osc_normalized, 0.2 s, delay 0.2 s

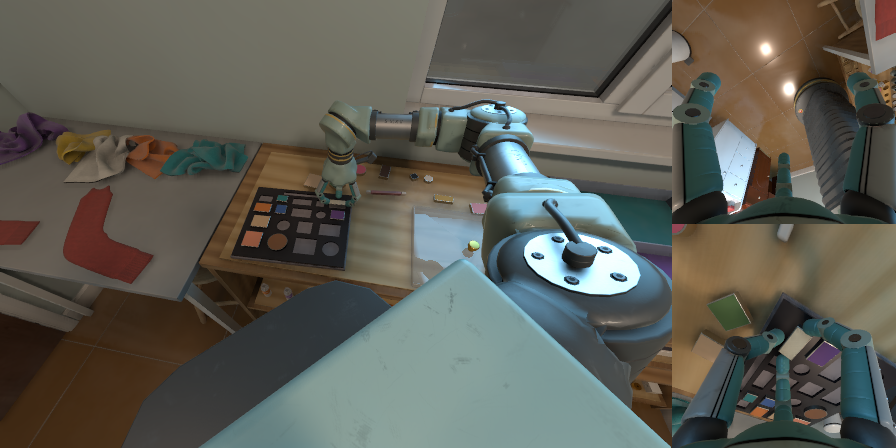R 493 -322 40, 5 -1 -100, -77 64 -4, 34, tips 0 -8 147, 29 17 146, -30 15 147. L 425 511 342, -1 0 -100, 70 -71 0, 142, tips 0 82 147, 71 -41 147, -71 -41 147. Base. Head -34 54. Camera 85 -39 600, 48 -33 -81, -56 -83 0

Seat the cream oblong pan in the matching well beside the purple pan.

[0.000, 0.000, 0.000, 0.000, 0.000, 0.000, 0.74, 0.000, 0.000, 0.000, -0.006, -0.003, 0.001, 0.025, 0.008, -0.002, 0.000, 0.000, 0.000, 0.000, 0.000, 0.000, -1.00, 0.000, 0.000, 0.000, 0.000, 0.000, 0.000, 0.000, 0.000, 0.000, 0.000, 0.000, 0.000, 0.000, 0.000]
